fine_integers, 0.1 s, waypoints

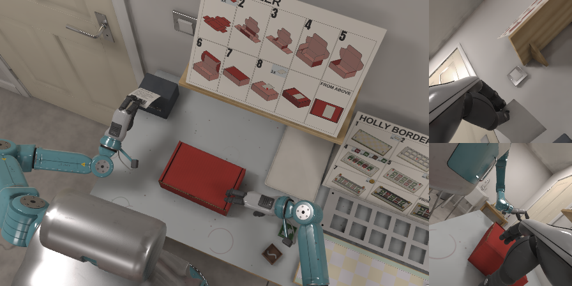R 381 -169 948, -2 42 -91, -4 91 42, 90, tips 15 -5 125, 21 99 126, 4 99 126. L 513 256 1037, 94 5 -34, -34 -2 -94, 0, tips 15 -41 123, 22 -51 125, 4 -52 125. Base. Camera 25 -245 2281, 35 17 -92, 44 -90 0
38081,-16915,94784,643,-30600,-6728,8967,1509,-549,12461,2103,9916,12593,413,9919,12553,51315,25558,103726,-14940,14103,-9878,0,1506,-4132,12321,2193,-5076,12517,428,-5174,12507,0,0,0

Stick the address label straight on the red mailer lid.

39424,-16932,94770,633,-30609,-6715,8950,1502,-546,12461,2124,9814,12595,420,9942,12552,51303,25552,103735,-14938,14104,-9884,31,1701,-5354,11869,2034,-4084,12096,413,-4752,12282,-1110,0,0
